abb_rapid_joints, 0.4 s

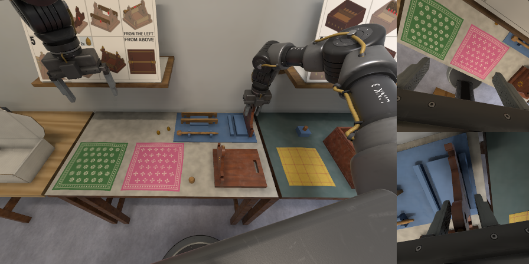R joints 100 35 -128 66 -64 20 -41, 612 -422 108, -1 0 -100, -27 -96 1, 41. L joints 122 15 -115 76 -83 34 146, 590 183 353, 0 0 -100, 0 -100 0, 110. Torso joints 756. Base. Head -15 50. Camera 124 -20 647, 62 -17 -77, -26 -97 0
T_ROB_R: MoveAbsJ [99.8,35.1,-127.8,66.3,-63.8,19.9,-41.2], vmax, fine, tool0;
T_ROB_R: g_MoveTo 40.9;
T_ROB_L: MoveAbsJ [122.4,14.6,-114.6,75.9,-83.4,34.0,146.4], vmax, fine, tool0;
T_ROB_L: g_MoveTo 110.0;
Set_torso [755.6];
Set_base [0.0,0.0,0.0];
Set_head [-15.0,50.0];

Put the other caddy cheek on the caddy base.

T_ROB_R: MoveAbsJ [99.9,35.4,-127.6,67.1,-63.5,19.2,-40.9], vmax, fine, tool0;
T_ROB_R: g_MoveTo 0.9;
Set_head [-14.9,49.9];
